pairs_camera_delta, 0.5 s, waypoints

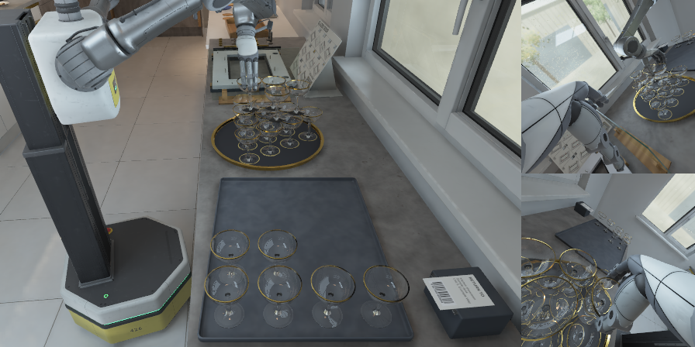R -30 -325 1256, 0 82 57, 5 57 -82, 78, tips 11 7 133, 25 102 137, 8 100 135, -11 99 131. L -227 -666 1485, 28 85 45, -87 3 49, 104, tips 9 10 133, 25 -112 135, 6 -113 135, -11 -113 131. Base. Camera 704, 0 -81 -58

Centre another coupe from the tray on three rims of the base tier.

R: position x=+0 y=+1 z=-1 grip=-15 thumb thumb_x=-6 thumb_y=+10 thumb_z=-1 middle middle_x=+0 middle_y=-9 middle_z=-1 ring ring_x=+0 ring_y=-1 ring_z=+0 | L: position x=+0 y=+0 z=+0 index index_x=+0 index_y=+0 index_z=+0 middle middle_x=+0 middle_y=+0 middle_z=+0 | base forward=+0 left=+0 turn_left=+0.0
